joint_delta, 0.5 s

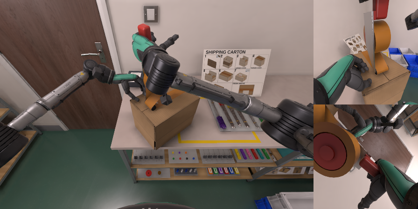R joints 64 25 -68 120 -9 -77 -33, 531 0 1264, 91 -41 8, 41 89 -20, 44, tips 3 -19 118, 20 41 65, 5 38 65, -7 33 61, -13 27 69. L joints 53 36 -50 73 -66 67 145, 511 68 1044, -33 -50 -80, -53 80 -28, 27, tips 15 -26 124, 21 -68 125, 4 -68 125, -13 -69 122, -28 -71 109. Torso joints 371. Base. Head 0 45. Camera 89 -1 1431, 69 0 -72, 0 -100 0

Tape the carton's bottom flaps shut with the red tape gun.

R502458473496465465502501t500500500i500501495m500500499r499501498l507502494 L494495499490500499487511t490511500i500500500m500501500r500500500l500500500
